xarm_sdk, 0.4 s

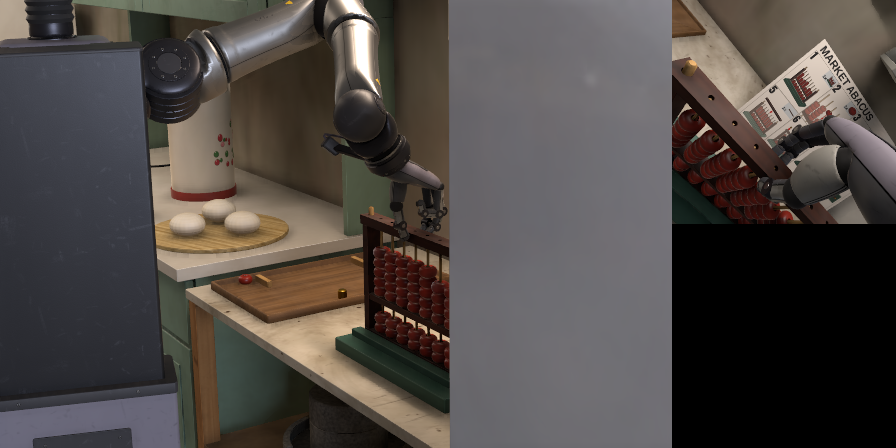R -106 -483 214, 0 0 -100, 31 -95 0, 23, tips 13 21 105, 20 57 105, 6 56 105, -9 34 55. Base. Camera -1583 -54 628, 95 -20 -25, -21 -98 -3
arm.set_servo_cartesian([-105.5, -483.3, 214.4, -179.8, 0.1, 17.8])
arm.set_gripper_position(244)
arm.move_thumb(12.7, 20.9, 104.7)
arm.move_index(19.7, 56.8, 105.1)
arm.move_middle(5.6, 56.5, 105.1)
arm.move_ring(-8.8, 33.9, 55.4)
base.move(0.0, 0.0, 0.0)

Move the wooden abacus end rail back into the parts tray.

arm.set_servo_cartesian([-105.5, -483.4, 214.4, -179.8, 0.1, 17.8])
arm.set_gripper_position(42)
arm.move_thumb(14.6, 46.1, 95.6)
arm.move_index(19.0, 45.0, 101.6)
arm.move_middle(5.2, 44.6, 100.4)
arm.move_ring(-8.8, 33.9, 53.4)
